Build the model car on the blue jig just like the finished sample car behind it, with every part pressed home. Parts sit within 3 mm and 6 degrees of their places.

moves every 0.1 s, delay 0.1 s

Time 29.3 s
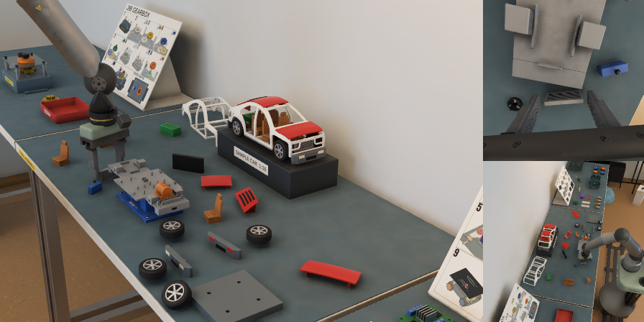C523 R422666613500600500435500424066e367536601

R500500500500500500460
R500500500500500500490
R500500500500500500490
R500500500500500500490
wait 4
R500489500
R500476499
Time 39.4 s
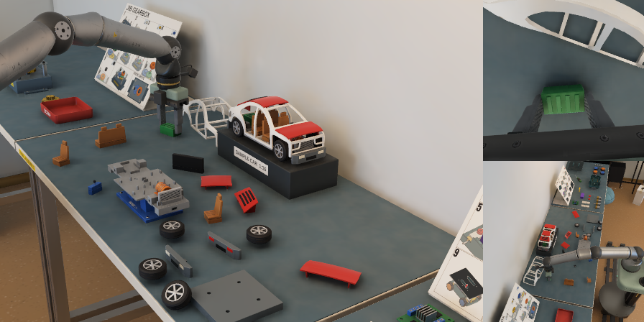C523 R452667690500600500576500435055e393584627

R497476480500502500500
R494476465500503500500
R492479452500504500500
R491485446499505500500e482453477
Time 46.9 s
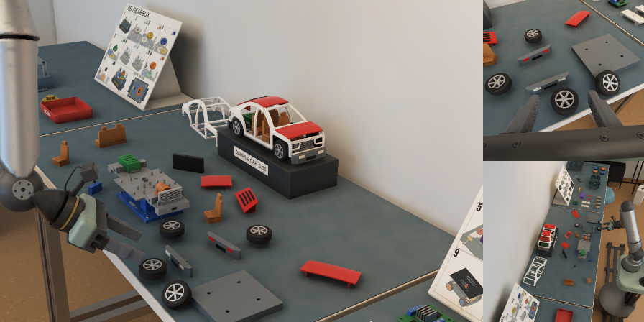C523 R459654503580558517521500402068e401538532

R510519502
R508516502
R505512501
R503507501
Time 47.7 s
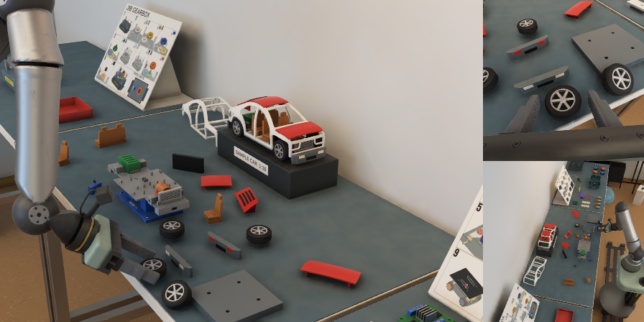C523 R464664504580557517521500402068e411548530

R500500501501500500460
R500500501501500500460
R500500500500500500460
R500500500500500500490
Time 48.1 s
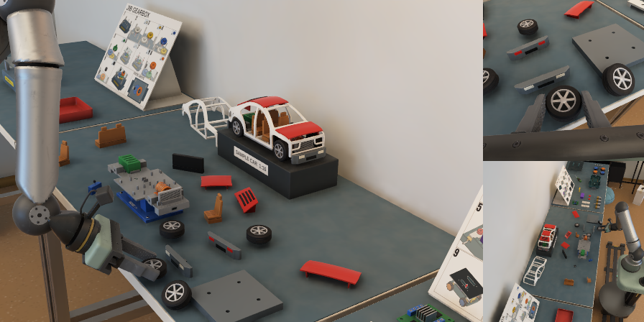C523 R464664504580557518521500402049e411548530

R500500500500500500490
R500500500500500500490
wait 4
R500489500
R501479503499499502500
R504475516496497511500e469468523
R507475528493496519500
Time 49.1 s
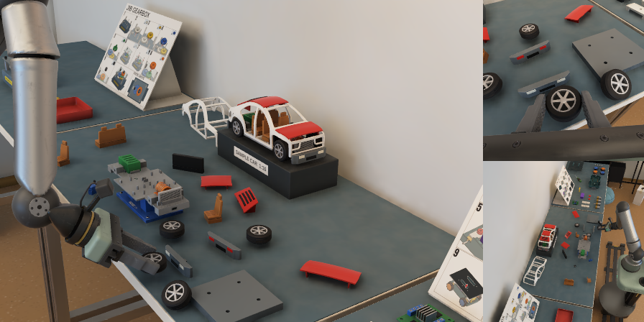C523 R464658505578560518523500403049e404540535

R508481532491495521500
R508489529492495520500
R508493528493495519500e490493528
R508492529493495519500e499499534
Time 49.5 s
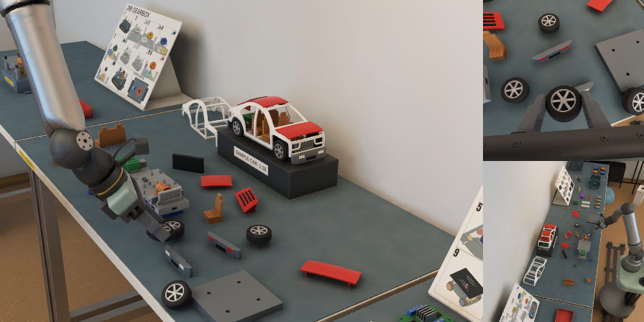C523 R468651519554583515531497405049e393531549

R508493531493494520500
R507493531494494522500
R507493534494494524500
R509490541493492529500
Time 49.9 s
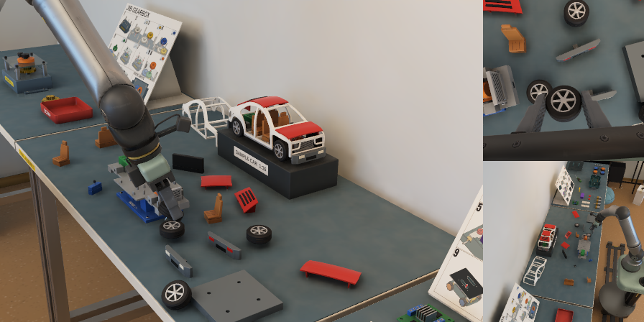C523 R471647533525596509540498409049e397535566

R510487547493490534500
R510485550494490536500e539546533
R510486549496490535500e543553521
R510491546498491533500e544557508
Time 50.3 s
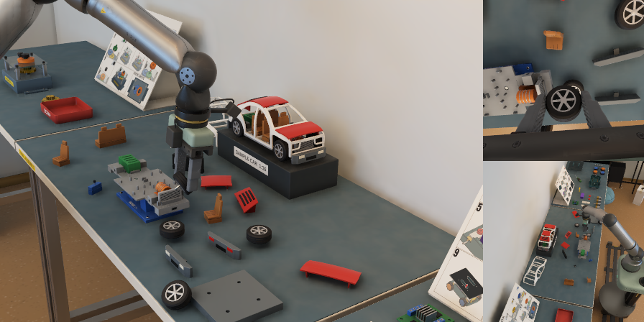C523 R476641553475597499551512415049e413554581

R509499540500492530500e543561499
R506513532501494524500
R503527522501497517500
R499535508501499509500
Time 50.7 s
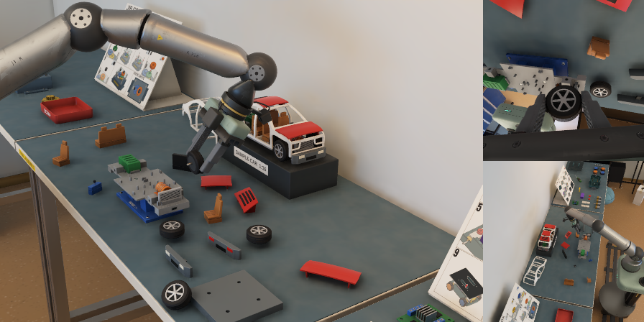C523 R479641569442581492552529420049e425573581

R496536499
R494526497
R495515497501500500500
R497506498
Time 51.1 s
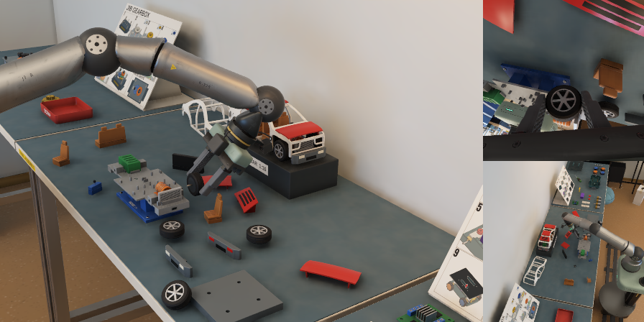C523 R478656570436576492550534421049e430583581

R499502499
hold
hold
R496500497
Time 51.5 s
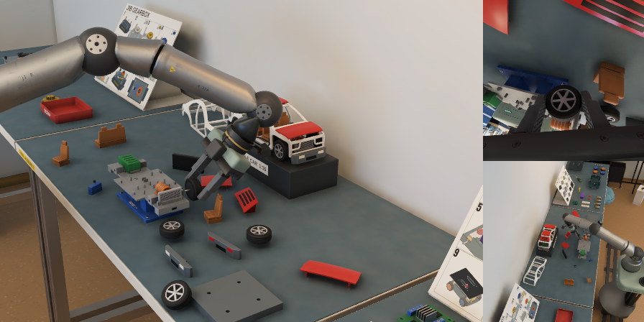C523 R477657570436576492551534421049e430583581

R493500495
R492499495
R492500495
R493500495
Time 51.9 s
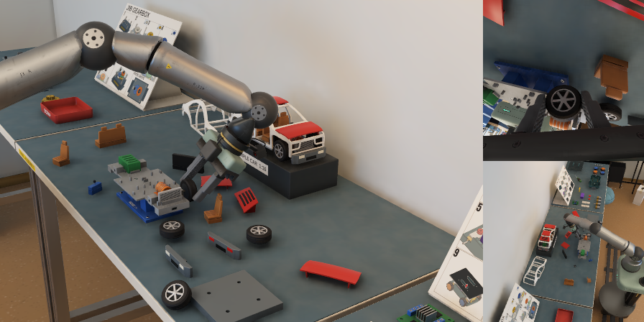C523 R474657567436576492551534421049e428579582

R494500496
R496500497
R496500498
R498500499
R499500500
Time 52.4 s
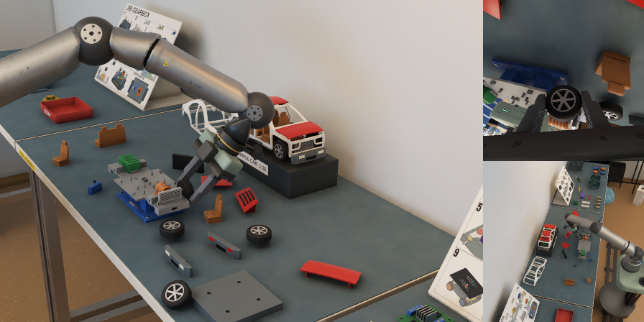C523 R473657567436577493551534421049e427578582

hold
hold
R499500500500500501510
R499500500500500501507
hold
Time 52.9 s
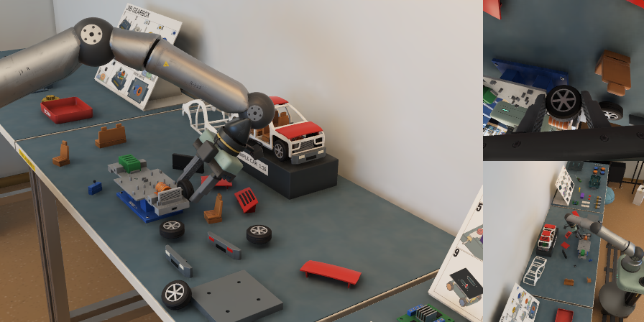C523 R473657567436576493551535421058e427578582

hold
R504496500
R510489501
R517484498502500496500
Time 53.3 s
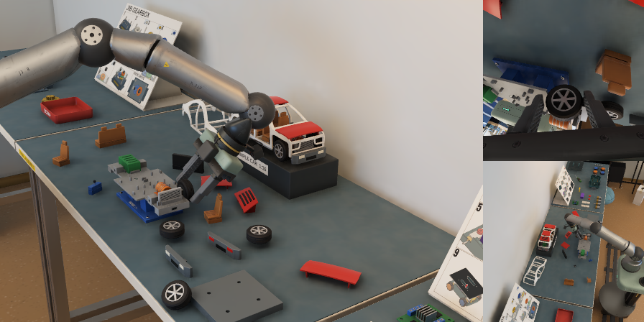C523 R474656567436576493550535421056e428579582

R524482492506500490500e501492488
R527485484512500483512e496479483
R527492476517500476500e490465477
R527496471520500471500e486460473
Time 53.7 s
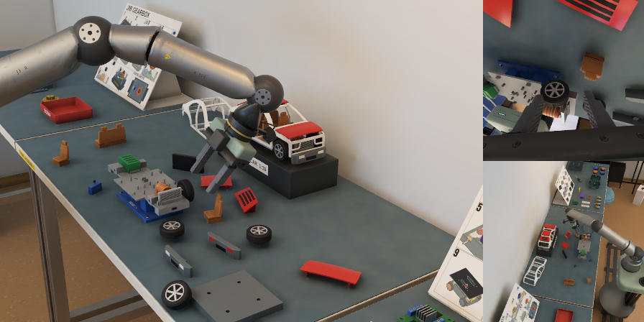C523 R483649564447585500555535424065e428575576

R526497469520500469500
R526498469519500468500
R526496469519500467500
R525496469519500468500
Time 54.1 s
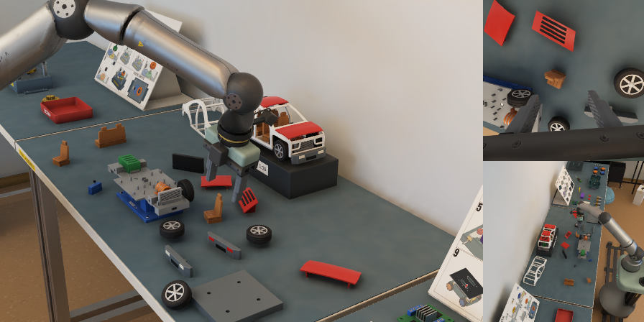C523 R497647549495595532572525435068e420556557

R524496469518500468500e492489454
R522499471516501470500e496497457
R518506476513501475500
R513511483509500482500
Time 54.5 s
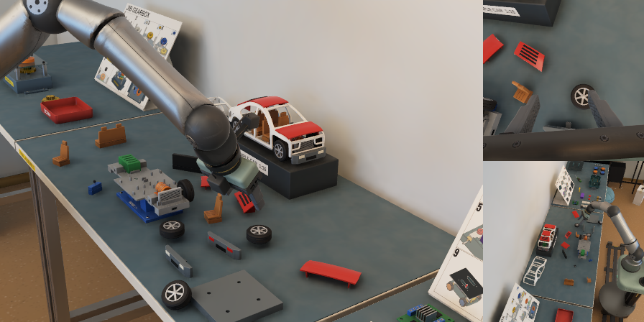C523 R506646537532579552579508439068e418553543

R507514491505500490500
R502511498
R500506500501500499500
hold
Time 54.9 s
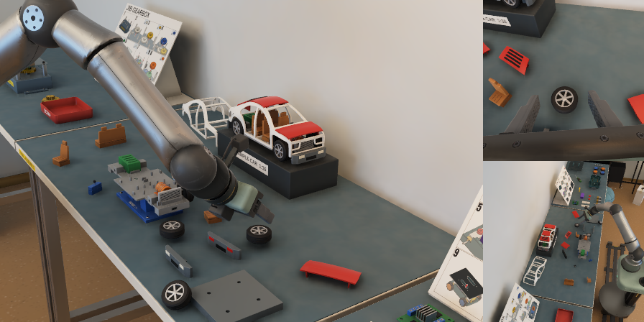C523 R509651532545568559579500439068e420557534

R500500500
hold
R501505502
R503513504501500499500
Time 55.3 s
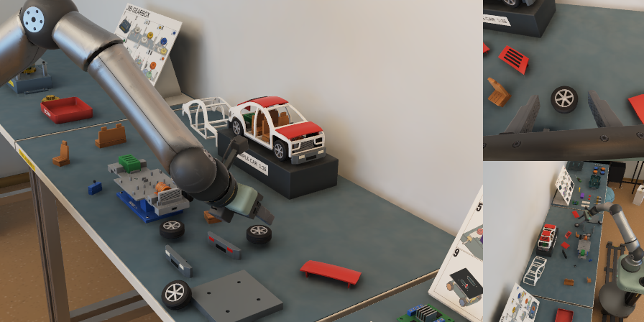C523 R509652532545567559580500439068e421558533

R505519507
R505521507
R505518507
R504514505
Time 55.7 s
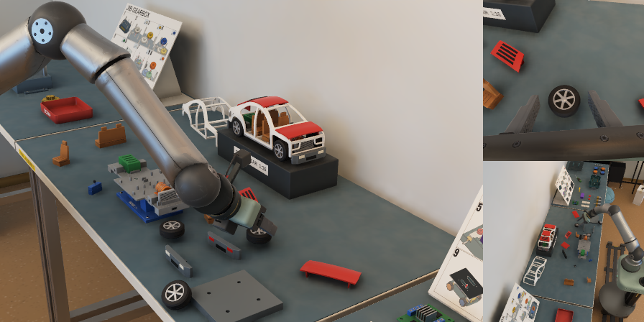C523 R511660535545566560580500439068e423562533

R503510503
R501507502
R501503501
hold
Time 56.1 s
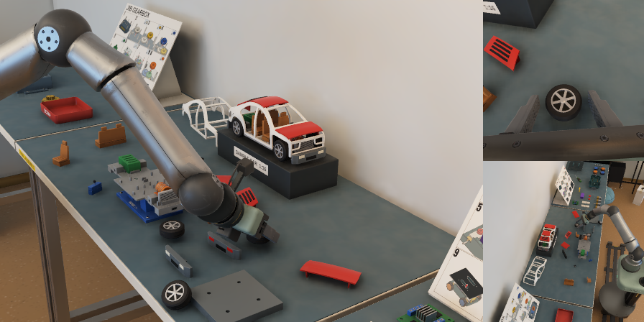C523 R512664536546566560580500439068e425565533

hold
R500500500500500500460
R500500500500500500460
R500500500500500500460
R500500500500500500490
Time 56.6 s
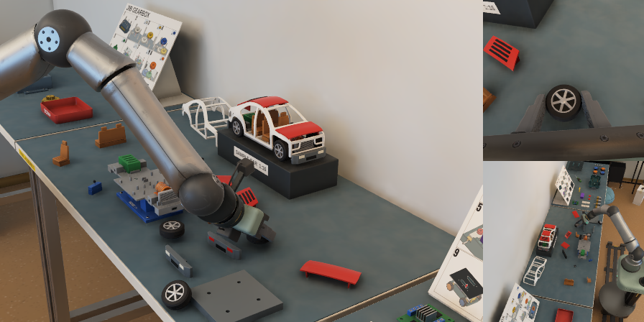C523 R513664536546566560580500439049e425565533

R500500500500500500490
R500500500500500500490
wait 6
R499490500
R498478503499501502500
R490471514494502507500
R481471526489503513500
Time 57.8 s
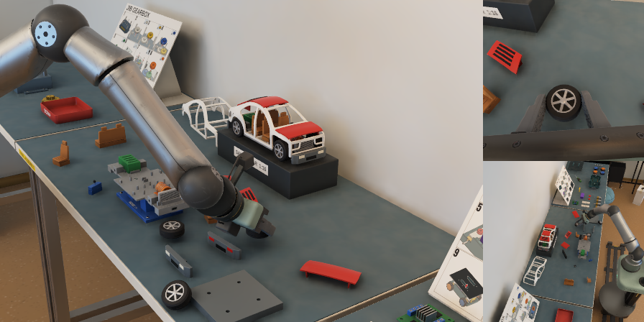C523 R511658537544568558579501438049e422558537

R473474537484505517500e476465558
R468480543481507520500
R466485547479507522500
R465488546477508522500
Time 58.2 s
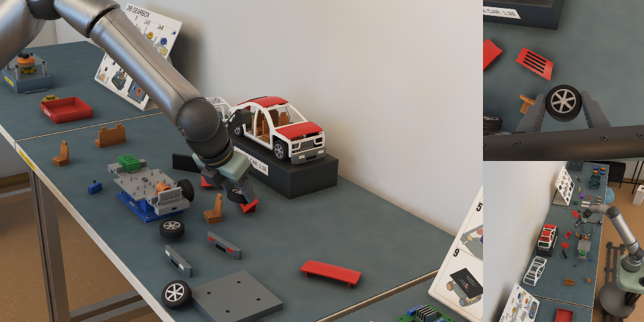C523 R501648552531587539574505432049e413547557

R464492547476509521500e478502569
R464494547476509520500e481512567
R464498547475509519500
R463501547474509519500
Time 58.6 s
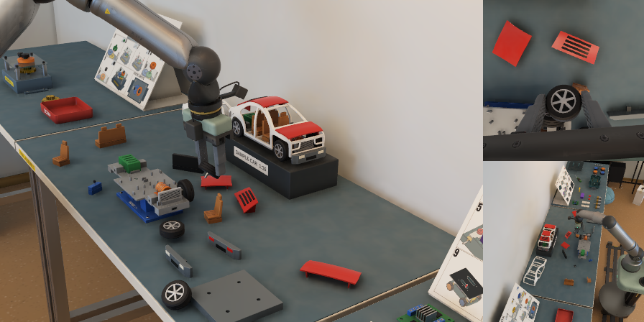C523 R485644572504600504563501422049e403547585

R463504548474509518500
R464507547474508517500
R464511546474508515500e497548546
R465515543474507514500
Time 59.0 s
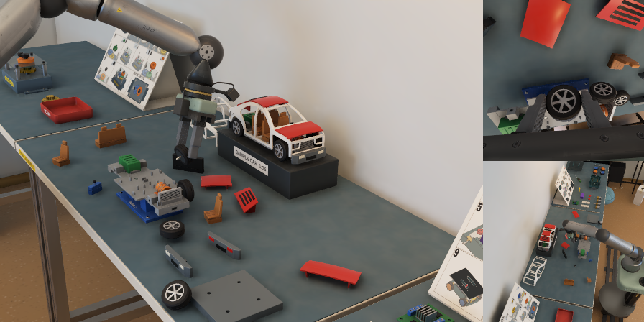C523 R469645593476592468554485417049e399560608

R468519534479505511500
R473521521485504508500
R481519509492503505500
R489515502497501502500
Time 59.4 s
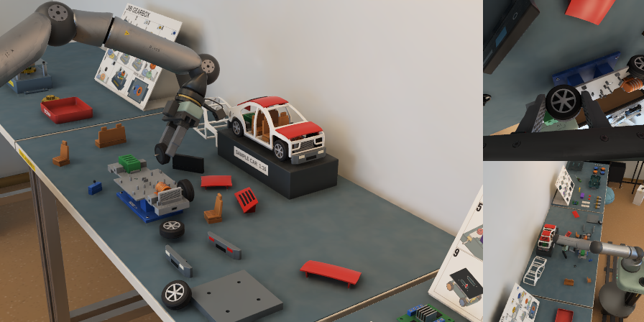C523 R455654608458571443551467421049e397580622

R495508498
hold
hold
hold
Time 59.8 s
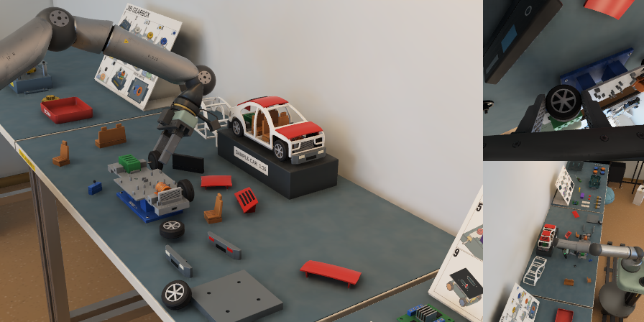C523 R453657607457570443551466421049e397580623

R497500498
R494500496
R492499495
R492500496
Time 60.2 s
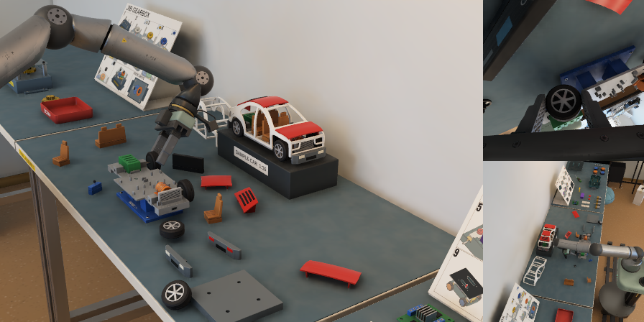C523 R451657606458570443551466421049e396579623

R492500495
R494500496
R496500497
hold
